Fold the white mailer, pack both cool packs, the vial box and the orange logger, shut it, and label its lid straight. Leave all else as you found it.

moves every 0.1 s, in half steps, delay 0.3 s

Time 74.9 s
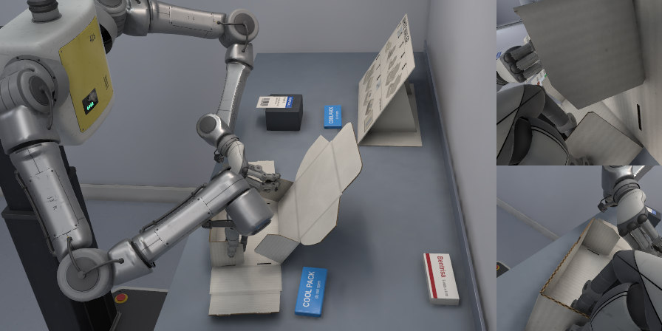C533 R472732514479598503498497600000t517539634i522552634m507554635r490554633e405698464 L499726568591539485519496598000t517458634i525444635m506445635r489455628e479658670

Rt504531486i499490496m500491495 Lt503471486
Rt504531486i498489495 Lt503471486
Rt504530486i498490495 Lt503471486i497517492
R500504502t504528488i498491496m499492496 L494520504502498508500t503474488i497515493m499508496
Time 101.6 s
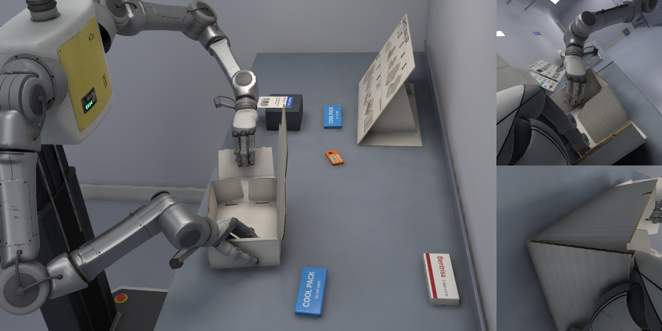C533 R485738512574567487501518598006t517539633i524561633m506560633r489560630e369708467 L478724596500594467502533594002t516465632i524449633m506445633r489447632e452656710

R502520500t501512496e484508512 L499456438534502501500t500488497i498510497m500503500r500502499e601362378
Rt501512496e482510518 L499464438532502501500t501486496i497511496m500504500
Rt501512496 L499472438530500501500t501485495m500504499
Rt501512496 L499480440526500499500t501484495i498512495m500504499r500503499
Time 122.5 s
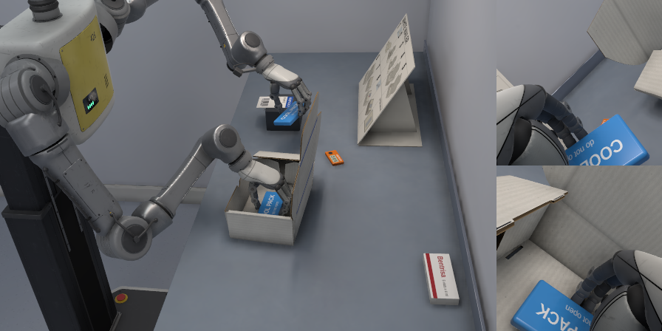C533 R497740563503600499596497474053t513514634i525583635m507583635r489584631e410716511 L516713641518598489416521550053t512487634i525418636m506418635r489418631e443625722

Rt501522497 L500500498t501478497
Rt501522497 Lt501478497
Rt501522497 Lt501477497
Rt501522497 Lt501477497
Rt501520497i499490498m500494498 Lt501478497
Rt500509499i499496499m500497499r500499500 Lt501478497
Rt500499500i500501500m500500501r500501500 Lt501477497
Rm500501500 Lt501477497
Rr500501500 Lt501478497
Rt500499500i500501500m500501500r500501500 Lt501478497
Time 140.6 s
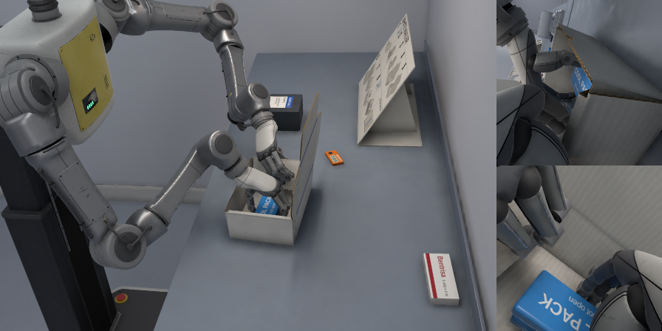C533 R494740556502600499596498474053t513515634i525584635m507584635r489585631e408716504 L508731586558578477527508596040t514478634i525422635m506421635r489421631e463659698

Rt499522497 L508518510497500474500m500504500r500505500
Rt499522497 L508514510499498476500i500499500m500504500r500505500
Rt499522497 L508510510498498484500i501500500m500504500r500505500
Rt499522497 L506506508498498492500t500496500i500502500m501500500r499500500
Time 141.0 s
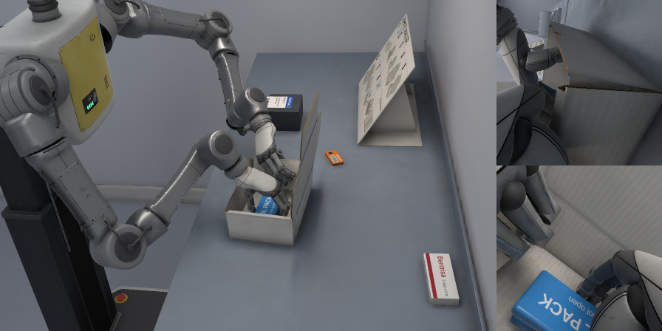C533 R494740556502600499596498473053t513515634i525584635m507584635r489585631e408716504 L509733587566571475528507596038t514477634i525421635m506425635r489426631e458667699

Rt499522497 L504504504t501484497i499509499m500503499
Rt499521496 L502506504t503472492i498515496m500507497r500498500
Rt499521496 L502508502502502496500t503471489i498517495m499509496
Rt499521496 L502510502502502496500t501480492i499512496m500506498
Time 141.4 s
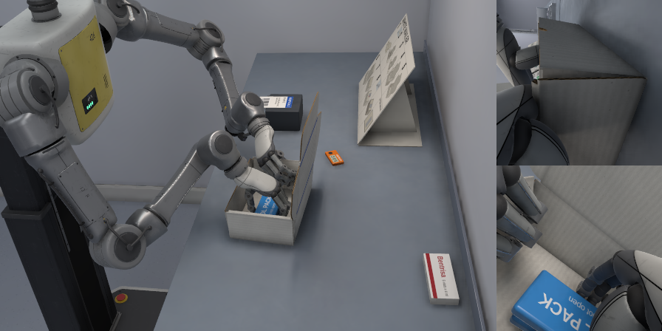C533 R494740556502600499596498473053t513515634i525584635m507584635r489585631e408716504 L511734589572565476527506596035t514475634i525422635m507426635r489430631e451675700

Rt499522497 L500514502t501478491i500510498m500507499r500504500
Rt499522497 L500516502t501478491i500507499r500505500
Rt499521497 Lt502478491i499508498m500506499r500505500
Rt499521497 L500518500t502477491i499508497m500505499r500505500
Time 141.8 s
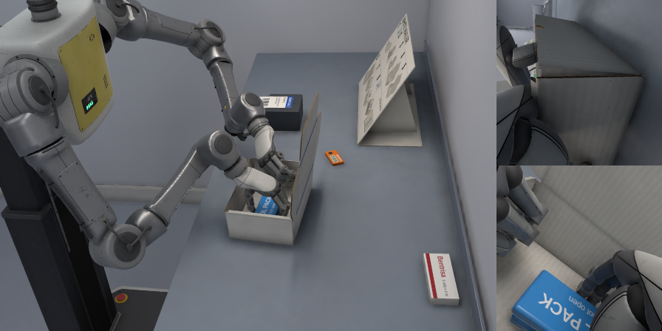C533 R494740556502600499596497473053t513515634i525584635m507584635r489585631e408716504 L511735589573565478526503597009t517461631i524436632m506435632r489429631e452674700

Rt499521497 Lt502477491i499508497m499506499r500504500
Rt499521497 L500518500496506496500t502476490i499508497r500503500
Rt499521497 L500518500t502476490
Rt499521497 Lt502476490
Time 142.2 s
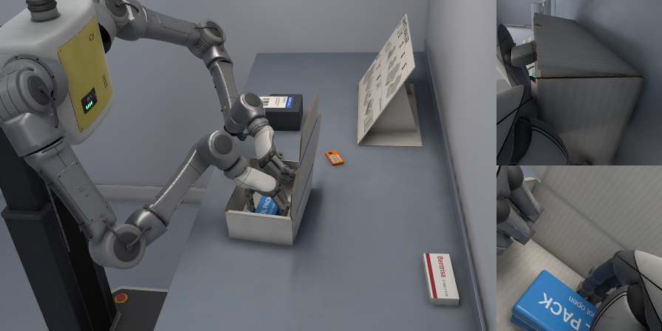C533 R494740556502600499596497473053t513515634i525584635m507584635r489585631e408716504 L511735589573565479525503597005t517460632i524440632m507439633r489436632e452674700

Rt499521497 Lt502478491i500506498
Rt499521497 L500524500498504496500t501482493i500504499m500503499
Rt499521497 L500528500502504494500t501484494i500503499
Rt499521497 L500530498508506492500t501486495i500502499m500502499
Rt498521497 L500532498514506490500t501487496i500502500
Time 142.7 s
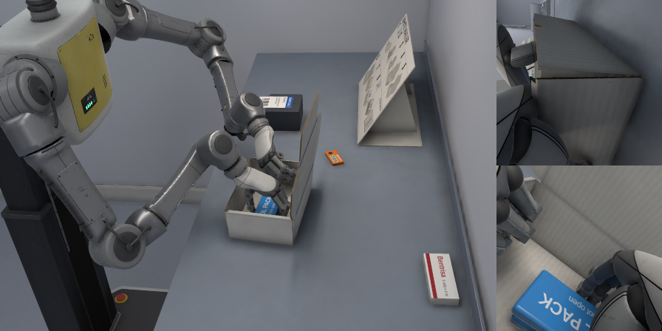C533 R494740556502600499596497473053t513515634i525584635m507584635r489585631e408716504 L511735589573566479526502597004t517460632i523440632m506439633r489437632e453674699

Rt498521497 L500530496516504488500t501487496i500502500m500502500
Rt498521497 L500530496516504486500t501487496i500503499m500503500r500502500
Rt498521497 L502528496512504486500t501486496i500504499
Rt498521497 L502528498508502486500t501486496
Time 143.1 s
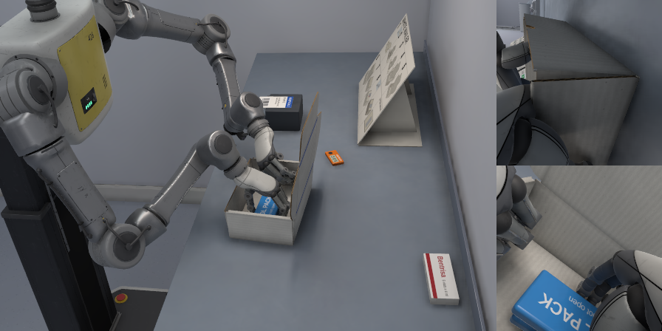C533 R494740556502600499596497473053t513515634i525584635m507584636r489585631e408716504 L511737589573567485527492596006t517460632i524439633m506439633r489438632e460667696

Rt498521497 Lt501486495
Rt498521497 Lt501487495i499503499
Rt498521497 L502524500498502488500t501487496
Rt498521497 Lt501487496
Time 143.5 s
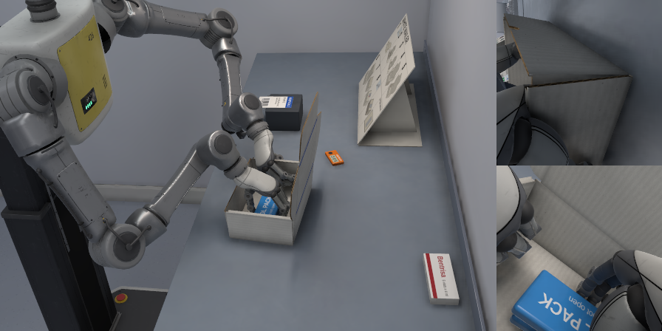C533 R494740556502600499596497473053t513515634i525584635m507584635r489585631e408716504 L511738589574567491527482595006t517461633i524439633m506440634r489440632e464664694

Rt498521497 Lt501487496
Rt498521497 L502520500496502490500t501491497i500502499
Rt498521497 L502512500492502490500t500498499i500501500m500501500
Rt498521497 L504504500488500490500t500501500i500499500m500499500
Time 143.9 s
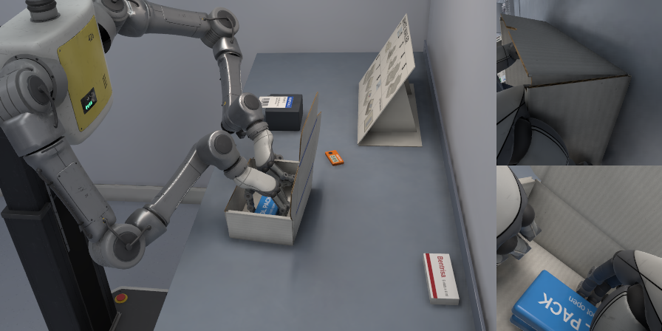C533 R494740556502600499596497473053t513515634i525584635m507584635r489585631e408716504 L511738589574567492527481594006t517461633i524439633m506440634r489440632e464664693

Rt498522497 L504500502486500494500r500499500
Rt498522497 L504494502484502498500i500498500m500498500r500498500
Rt498522497 L502486504482502502500t500500499r500498500
Rt498522497 L500470504482502508500t500503499i500496500m500496500r500496500
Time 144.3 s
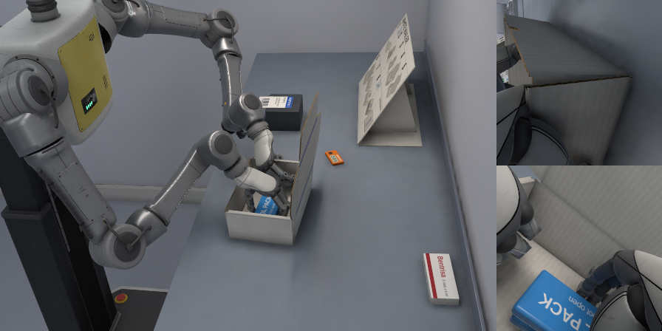C533 R494740556502600499596498473053t513515634i525584635m507584635r489585631e408716504 L511737589574567490527484595008t516463633i524438634m506440634r489440632e463665694

Rt498522497 L496446504488500516500t499508500i500491501m500491500r500491500
Rt498522497 L492422502494500522500t498512501i501487501m500485500r500485500
Rt498522497 L488408504497502528500t498513501i501486501m501485501
Rt498522497 L488414506499502526500t498512501i501486501m501487501r500489500
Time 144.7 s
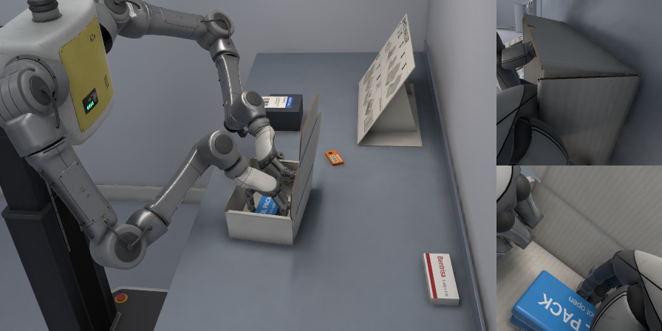C533 R494740556502600499596498473053t513515634i525584635m507584635r489585631e408716504 L511733590570569483527497596014t516465632i524434634m506436634r489436632e460662699

Rt498522497 L492448504500500516500t498511501i500487501m500489501r500488500
Rt498522497 Lt499508500m500492500r500489500
Rt498522497 Li500497500
Rt498522496 Lm500498500
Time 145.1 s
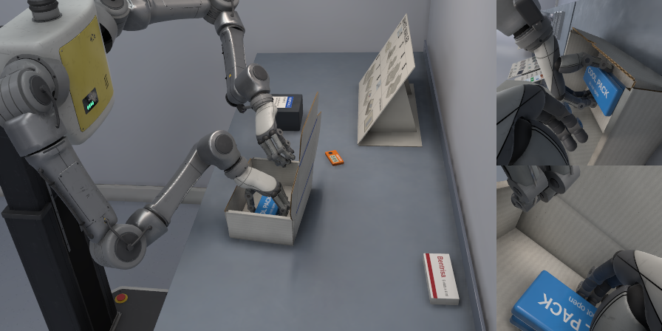C533 R494740556502600499596498473053t513515634i525584635m507584635r489585631e408716504 L509718590558579481528503596044t514479634i525418635m507419635r489421632e466644701

Rt498522496
Rt498522497
Rt497522497
Rt497522497 L498502498
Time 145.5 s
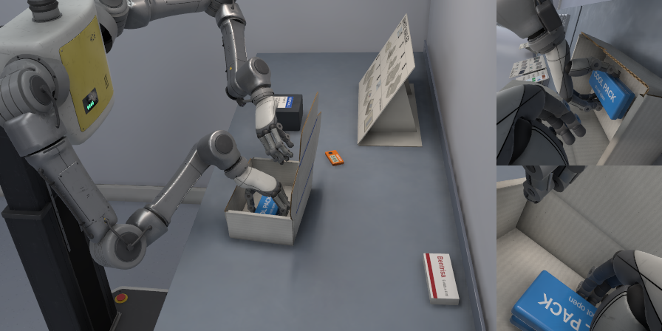C533 R494740556502600499596498473053t513515634i525584635m507584635r489585631e408716504 L508716591556581481528504596060t513487634i525411635m506411635r489411632e466641701

Rt497522497
Rt497522496
Rt497522496
Rt497522497 L498498500t500501500
R498502498t497522497 L488492522500490512500t499504500i500497500m500496500r500496500
R498494498t497522497 L471482553497478530500t499505500i500495500m500495500r500495500
R500492510t497522496 L460474573497470542500i500496500
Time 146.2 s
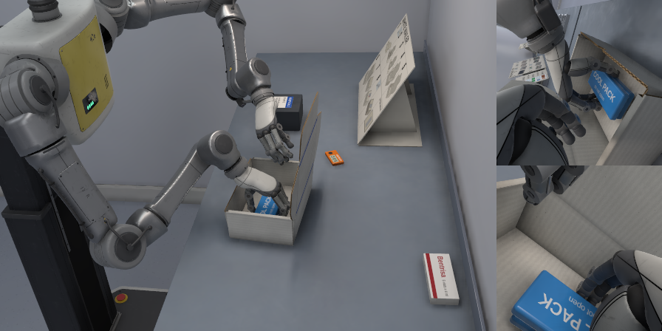C533 R494740556502600499596498473053t513515634i525584635m507584635r489585631e408716504 L508716591556581481528504596060t513487634i525411635m506411635r489411632e466641700

R503490524t497522496 L458472579497468544500
R507492534t497522496m500493498 L460474581497468544500
R509496534t497522496 L460474581497468544500
R507502524t497522496 L460474579499468544500
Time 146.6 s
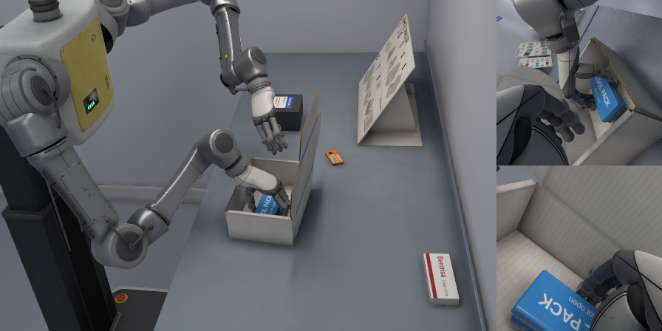C533 R495740558502600499596498473053t513515634i525584635m507584636r489585631e409716504 L502713602540591487510510599069t512491634i525407636m506407635r489406632e462633707

R502504508t497522496 L462476577499470544500
R498504500t497522496 L473482553499478532500
Rt497522496 L485490524500488516500
Rt497522496
